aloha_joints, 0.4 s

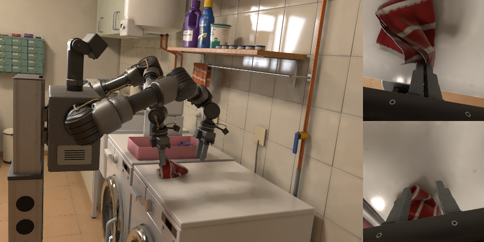R joints 116 -7 -131 62 -66 51 -20, 587 -49 946, -16 0 -99, -3 -100 0, 44. L joints 120 -9 -107 110 -65 12 31, 417 -43 922, 17 0 -98, 3 -100 0, 4. Torso joints 636. Base. Camera -46 -1429 1375, 35 92 -18, 94 -34 8
[2.097, -0.155, -1.863, 1.926, -1.129, 0.210, 0.539, 0.03, 2.033, -0.129, -2.280, 1.089, -1.149, 0.897, -0.351, 0.40, 0.636, 0.000, 0.000, 0.000]

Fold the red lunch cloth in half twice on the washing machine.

[2.076, -0.234, -1.890, 1.830, -1.107, 0.213, 0.513, 0.05, 2.037, -0.124, -2.292, 1.080, -1.152, 0.909, -0.361, 0.40, 0.636, 0.000, 0.000, 0.000]
